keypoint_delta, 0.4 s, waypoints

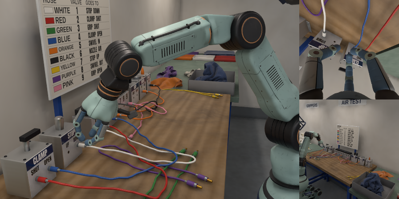R -178 327 683, -45 88 14, -30 0 -96, 21, tips 0 -34 147, 10 6 147, -8 5 147. Base. Camera 461, 0 30 95, 100 1 0

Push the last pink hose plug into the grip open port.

R500500500498501496501501504t500500500i499500500m500500501 B499441501
